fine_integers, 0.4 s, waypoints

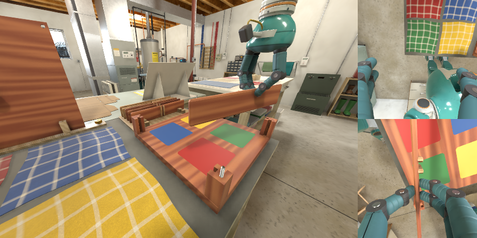R 278 -418 196, 0 0 -100, 96 -28 0, 2, tips 0 -10 145, 12 9 146, -12 9 146. L 334 286 526, 0 0 -100, 0 -100 0, 126, tips 0 75 145, 12 -74 147, -12 -74 147. Base. Head -42 25. Camera 177 -62 258, 67 -61 -42, -67 -74 0
27767,-41758,19588,25147,18766,39,190,0,-1039,14453,1151,870,14643,-1152,852,14630,33350,28596,52579,-31397,26,16,12610,0,7514,14544,1152,-7408,14653,-1152,-7408,14653,0,0,0,-7314,4349

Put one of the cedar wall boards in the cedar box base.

24196,-41845,16807,22137,22297,0,0,0,1099,13267,1151,-920,13753,-1151,-927,13752,33345,28592,52538,-31394,30,27,12610,0,7515,14544,1152,-7408,14653,-1151,-7408,14653,-11,-15,-1,-7308,4349
